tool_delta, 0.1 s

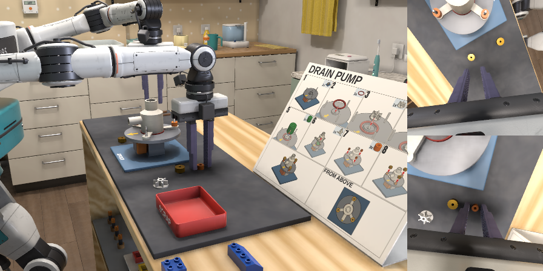R -10 388 941, 0 100 0, 89 0 46, 28. L -151 288 1201, 0 100 0, -100 0 -4, 28. Camera 416, 0 32 95, 100 0 0

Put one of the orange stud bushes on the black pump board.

R500500498 L500500500
